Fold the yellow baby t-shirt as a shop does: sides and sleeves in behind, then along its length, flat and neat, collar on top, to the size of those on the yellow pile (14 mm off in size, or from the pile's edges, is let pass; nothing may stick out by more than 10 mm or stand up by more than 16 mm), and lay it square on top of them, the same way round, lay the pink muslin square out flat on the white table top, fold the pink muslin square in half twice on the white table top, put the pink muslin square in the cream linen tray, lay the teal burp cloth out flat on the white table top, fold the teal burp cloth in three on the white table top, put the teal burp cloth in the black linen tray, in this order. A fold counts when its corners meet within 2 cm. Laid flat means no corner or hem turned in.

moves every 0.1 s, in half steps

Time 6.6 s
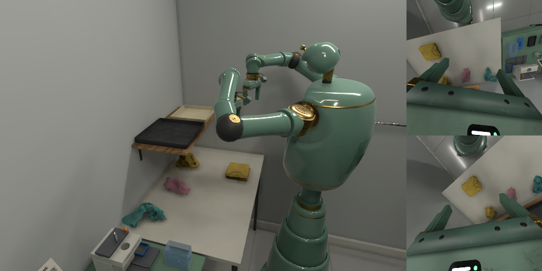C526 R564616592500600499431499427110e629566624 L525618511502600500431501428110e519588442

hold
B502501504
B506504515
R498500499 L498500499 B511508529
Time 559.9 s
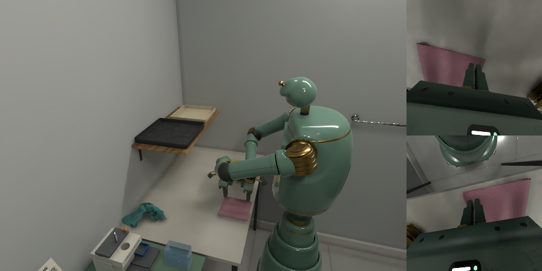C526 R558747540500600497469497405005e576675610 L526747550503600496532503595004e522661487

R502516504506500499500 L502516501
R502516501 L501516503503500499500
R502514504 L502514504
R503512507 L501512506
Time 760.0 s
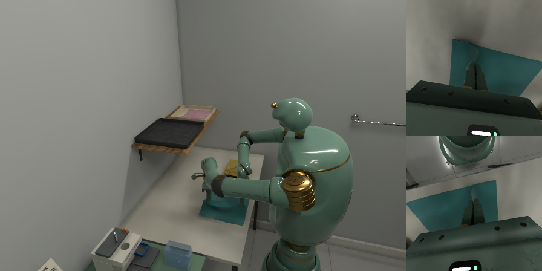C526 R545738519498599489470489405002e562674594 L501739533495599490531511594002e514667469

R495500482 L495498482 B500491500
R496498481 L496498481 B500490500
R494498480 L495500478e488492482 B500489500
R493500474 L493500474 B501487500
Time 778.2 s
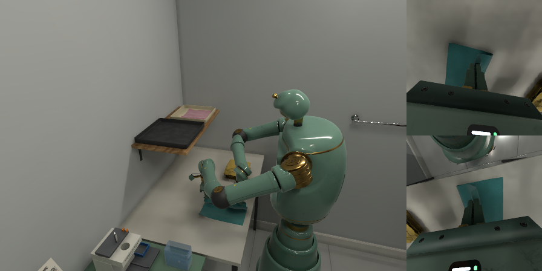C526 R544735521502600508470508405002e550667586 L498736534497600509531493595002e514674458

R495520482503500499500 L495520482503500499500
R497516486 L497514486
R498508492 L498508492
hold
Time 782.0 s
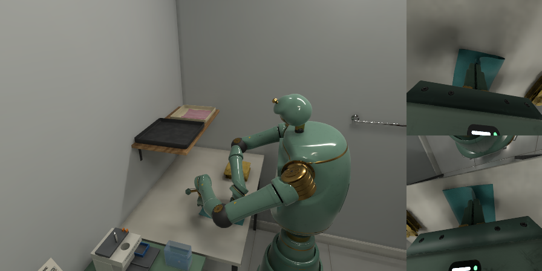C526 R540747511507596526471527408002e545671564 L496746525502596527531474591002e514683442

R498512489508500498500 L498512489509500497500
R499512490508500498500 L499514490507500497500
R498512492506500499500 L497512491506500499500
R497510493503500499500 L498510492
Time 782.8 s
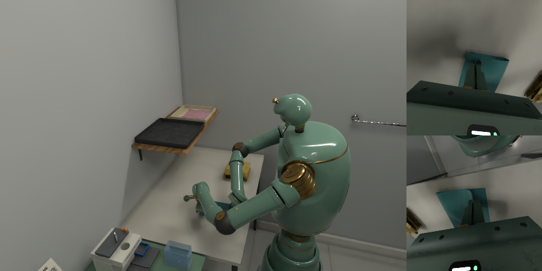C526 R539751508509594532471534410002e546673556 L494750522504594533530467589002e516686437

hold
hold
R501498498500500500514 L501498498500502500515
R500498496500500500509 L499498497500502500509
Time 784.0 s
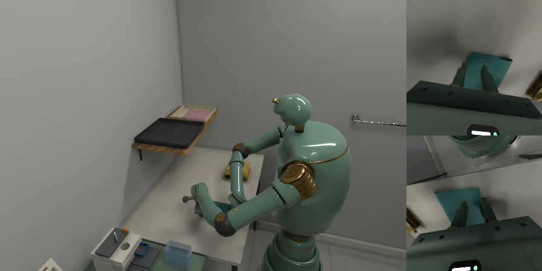C526 R538750504509594532471534410032e546673552 L493749518505594533531467589032e516685434

R498498492 L498496492
R498498492 L499498494
R500498493497500501500 L499498494497500501500
R499496494496500502505 L500496493497500501505
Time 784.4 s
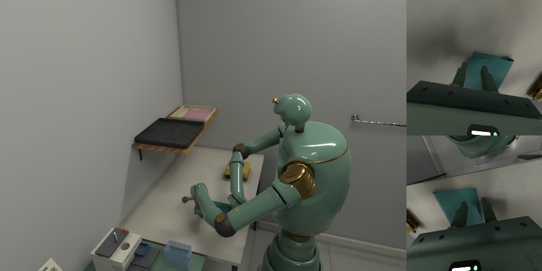C526 R538749502509594532471533410032e546672551 L493749517504594533531468589032e516685433

R499492494494500501500 L498492492494500501500
R498486492493500503500 L498488492492500502497
R498480492491500503497 L498482492491500503500
R498474492488500504500 L498476489488500504500
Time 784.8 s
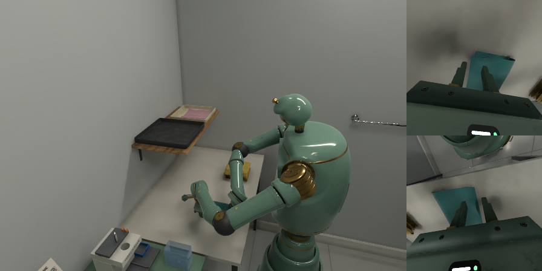C526 R537746501507596526470527408034e545671553 L492746515503596527532474591034e515683433

R497472491488500504500 L498472489487500506500
R497472491488500504500 L498472492488500504500
R498476492489500502500e499498521 L498476492489500502500
R499482494492500502500 L499482494492500502500
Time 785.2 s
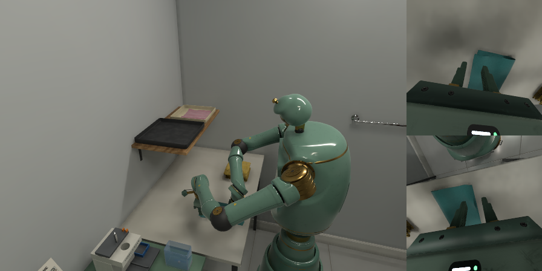C526 R537741499504598517470518406034e545669558 L491740513500598519532483593034e512678434

R499490497 L499490497
hold
hold
hold
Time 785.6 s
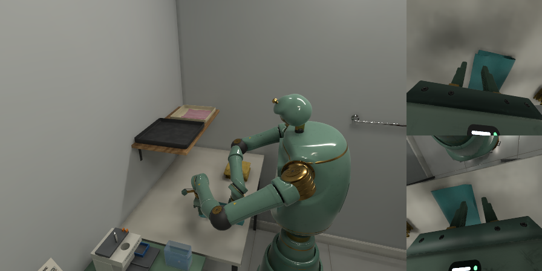C526 R536740498504599517470517406034e545669559 L491740512499598518532484593034e512677434

R506496509499494502500 L502500511497500501506
R510492518497486501504 L505502522492500502513
R511492524497482501500 L507504530489500502500
R513490525497482501500 L509506534489500502506
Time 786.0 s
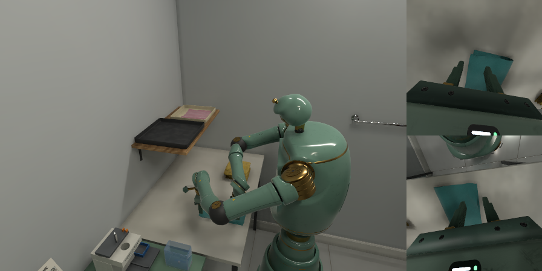C526 R538739502502599515479515403038e545668563 L492740517499599512532489594053e511677440

R515490529494480501500 L509506534488498504500
R515488531494478501500 L509506537488498504507
R516488534496476500500 L508506539488500504500
R518488535497474501500 L509508534491500503506
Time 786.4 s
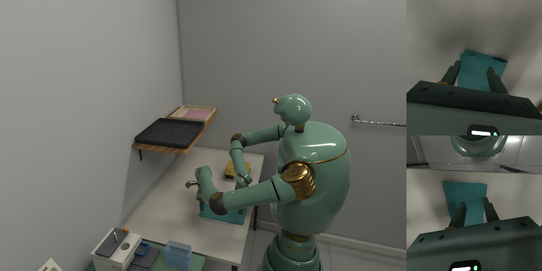C526 R541736508499599511493511401038e546668572 L494742524496600504532497595060e512676453

R516488534497474501500 L506508528493500503500
R516490534496476500500 L505508522496500502500
R517492532496476500500e517508547 L505508518497500501500
R515494531496476502500 L506510513500500500508
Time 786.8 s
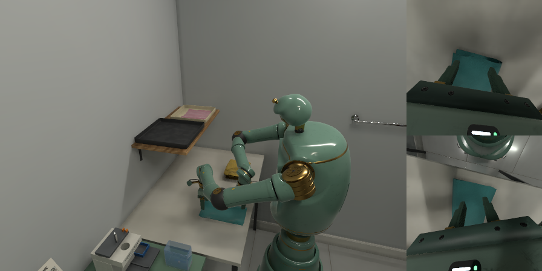C526 R545734516496600507514508401038e548668582 L495744530495600500531502595074e513677460

R515494531499476502500 L503512509
R514494533501476503504 L502512508
R513494535502476504500 L503512507
R514496538503474502500 L503512507500500500504
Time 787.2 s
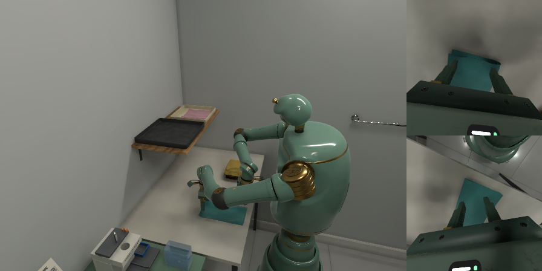C526 R547733523493600506530508405042e552668591 L495747531495600500531501595074e515678463

R517496537503472502500 L501512506
R517496537502472504500 L501510506500500500503
R514496538502474504500 L501510506
R514496538503474502500e527504539 L502512504500500500504
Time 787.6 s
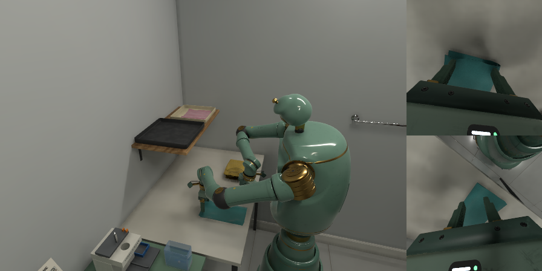C526 R550732531489599506548511413042e556667599 L495749533496600500531501595081e516679465

R513496535503474502500 L502512504
R513496532502476504500 L502510504499500502503
R512496529502480504500 L502510504
R513498525503482502500 L502510504500500500504
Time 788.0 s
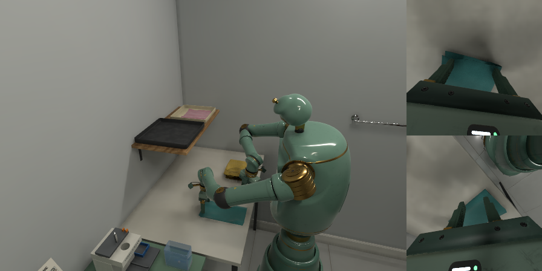C526 R553732539486599506564513424042e562668607 L496752534495600500532502595092e517680466

R509498520502484501500 L502508501
R506498516502488501500 L502504501
hold
L500502500
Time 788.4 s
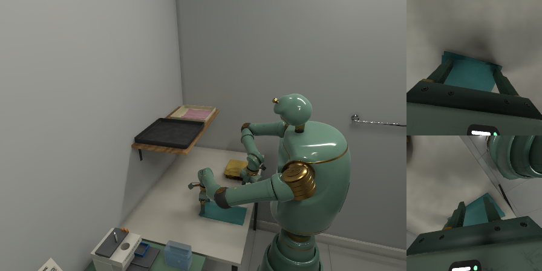C526 R554731541485599505569515429042e565667610 L496753534496600500532501595092e518681467

R500500500500500500500
hold
hold
hold
L501504498
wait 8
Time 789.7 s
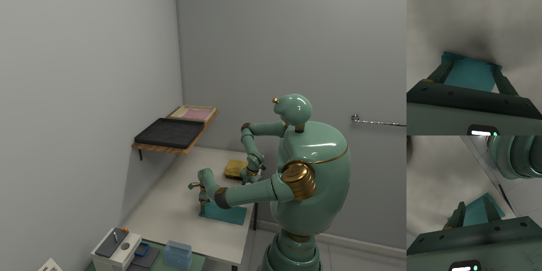C526 R554731541485599505569515429042e566668610 L496753534496600501532501595092e518681467

L500496500
L498492499499500502500
L498486499
L498482499
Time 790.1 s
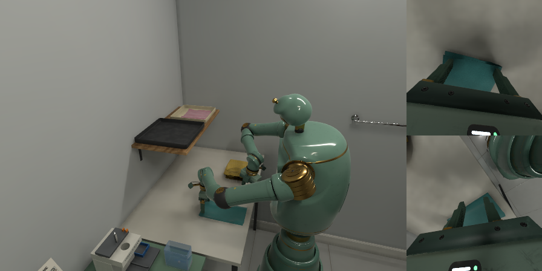C526 R554731541485599505569515429042e566668610 L496751534495600500532501595092e517680466

L497484501
L497488501
L494492501
L492496502500500500494
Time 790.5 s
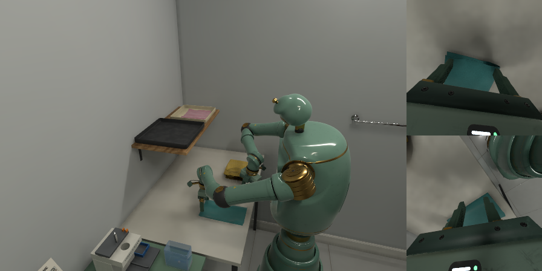C526 R554731541485599505569515429042e566668610 L494749534495600500532502595089e516679466

L486498503
L482498502
L478496505
L477496506500500500495
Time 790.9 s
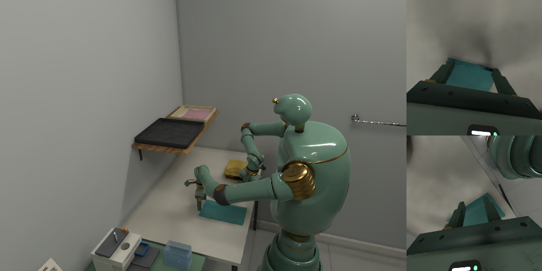C526 R554731541485599505569515429042e566668610 L491749535495600500531502595086e517678469

L478498505
L479500503501500503497
L483498504
L488498504
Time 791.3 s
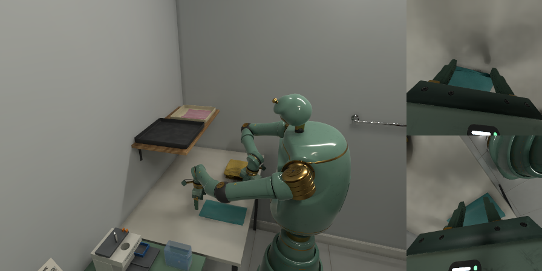C526 R554731541485599505569515429042e566668610 L486748536494600500531502595078e518677472

L493498503500500500500
hold
hold
L501500498
hold
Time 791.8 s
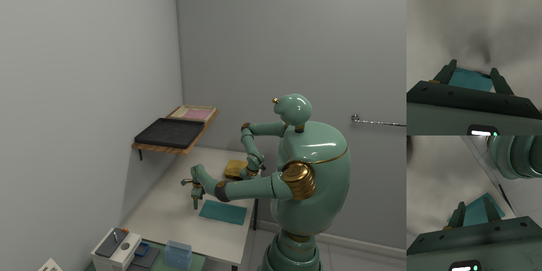C526 R554731541485599505569515429042e566668610 L486748536495600500532502595078e518677473

hold
L501502498
L501506498499502497500
L504510498499504497500
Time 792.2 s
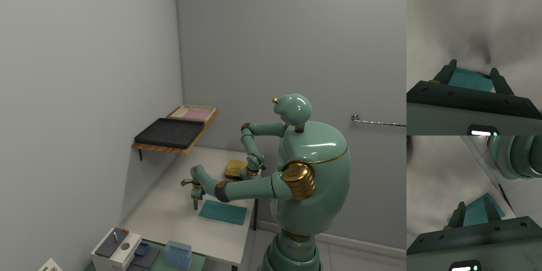C526 R554731541485599505569515429042e566668610 L486749536495600500532502595078e518677473

L504510498499504497500
L502510497501504498500
L501510498
L501510498
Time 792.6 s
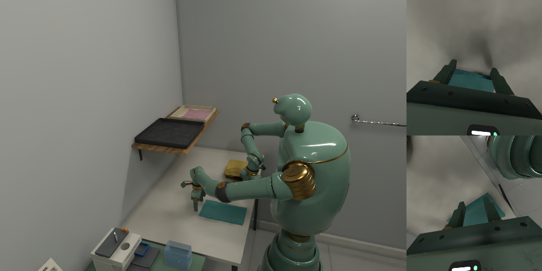C526 R554731541485599505569515429042e566668610 L486751535497600500535501594078e519679473

L503510499
L503508499
L503506499
L500506500
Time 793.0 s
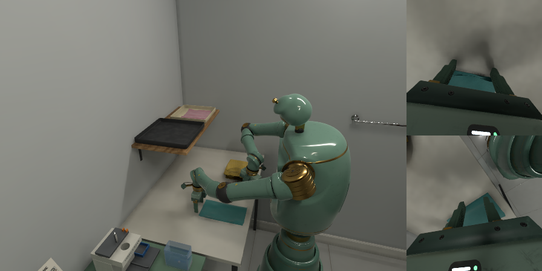C526 R554731541485599505569515429042e566668610 L486753535497600500534501594078e520679474

L500504500
hold
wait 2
L500500500
hold
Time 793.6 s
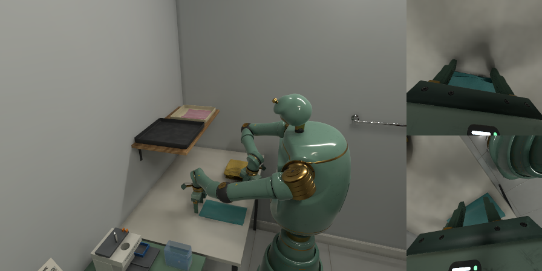C526 R554731541485599505569515429042e566668610 L486754535497600500535501594078e520680474

hold
L501502498
hold
hold
L500500500
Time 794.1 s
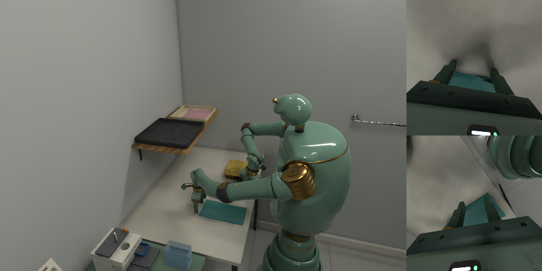C526 R554731541485599505569515429042e566668610 L486755535497600500535501594078e520680474

hold
hold
L503500499
L507500497
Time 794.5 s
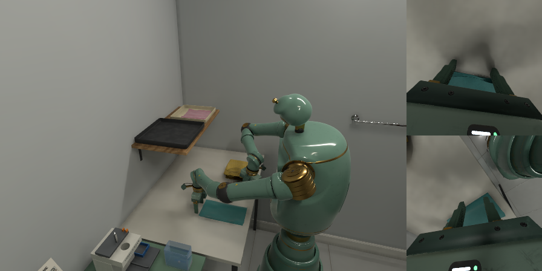C526 R554731541485599505569515429042e566668610 L487755535497600500534501594078e520680474

L511500498
L512500496
L512502496
L509502497
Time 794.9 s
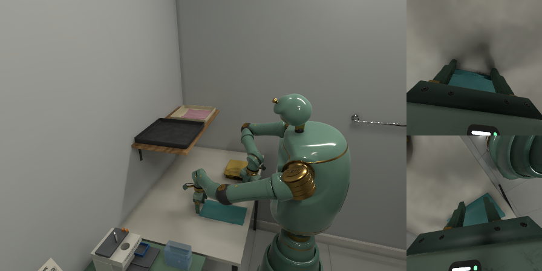C526 R554731541485599505569515429042e566668610 L488755535496600500535501594078e520681472

L512502496
L513500494
L513500494
L512500496
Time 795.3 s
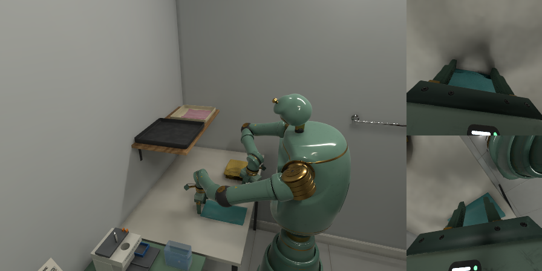C526 R554731541485599505569515429042e566668610 L491755534496600500535501594078e519681470

L511502498
L511502498
L512500496
L512500496
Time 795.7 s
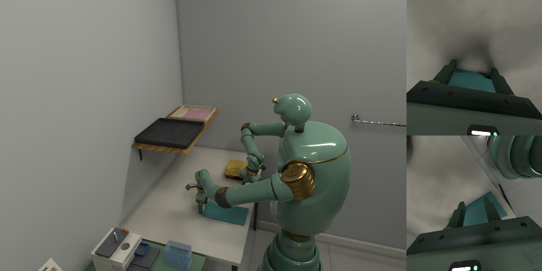C526 R554731541485599505569515429042e566668610 L492755534496600500535501594078e519682468

L512502496
L512500496
L509500497
hold
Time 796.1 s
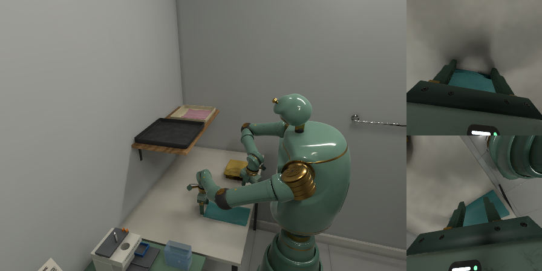C526 R554731541485599505569515429042e566668610 L494755533496600500535501594078e518682467

hold
hold
L504500498
L508500498
L511500498
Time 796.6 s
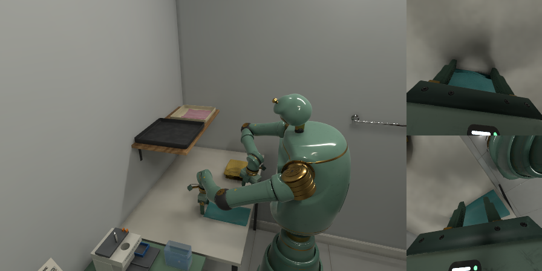C526 R554731541485599505569515429042e566668610 L495755533496600500535501594078e518682466

L512500496
L512500496
L512500496
L512500496
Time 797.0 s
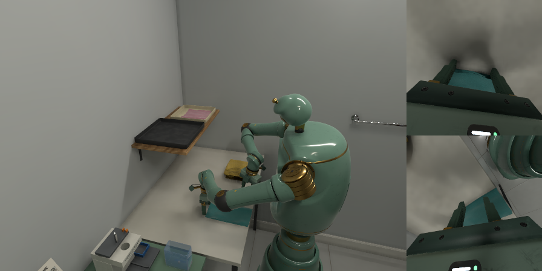C526 R554731541485599505569515429042e566668610 L498755532496600500535501594078e518683464

L512500496
L510500495
L510500495
L512500496
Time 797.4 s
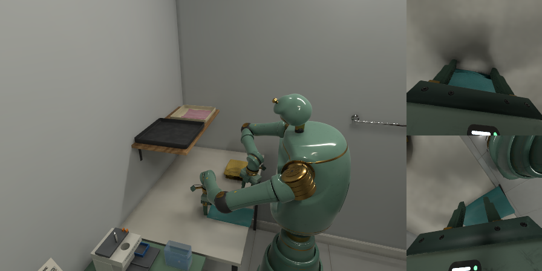C526 R554731541485599505569515429042e566668610 L500755531496600500535501594078e518683463

L513500499
L511500498
L512500496
L512500496
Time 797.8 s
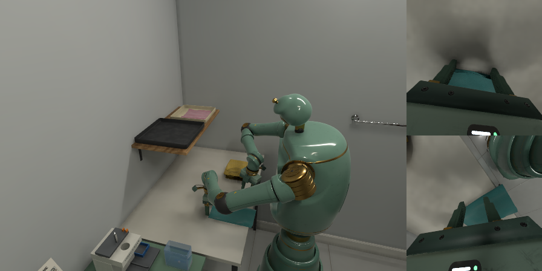C526 R554731541485599505569515429042e566668610 L502755531497600500535501594078e517684462

L510502495
L509502497
hold
hold
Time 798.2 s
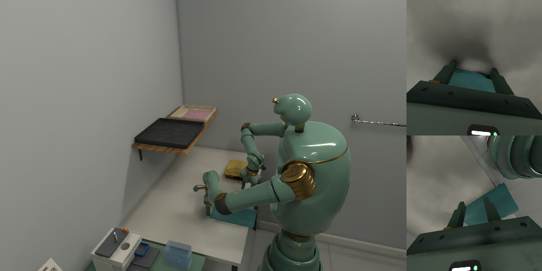C526 R554731541485599505569515429042e566668610 L503755530496600500535501594078e517684461

hold
R500500500502498501503 L499494502500498500500
R497500501502496501500 L494486501500496500500
R494498501502494504500 L492480502500494500500
R494498501502494504500 L492476502500490500500
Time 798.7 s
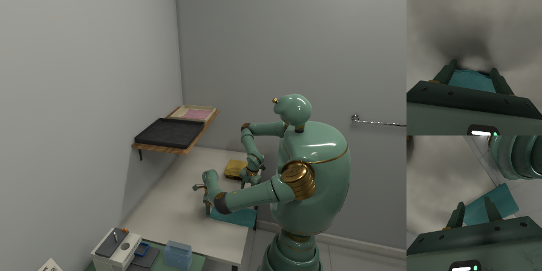C526 R554731542483598506571516431045e565667610 L502752530496600500532501595078e517683461

R494500501502494504500 L494474501502488501500
R493500500502492504500 L498474496502486504495
R492500502504492505500 L499474490502482504500
R492498502504492505500 L497470486504480505495
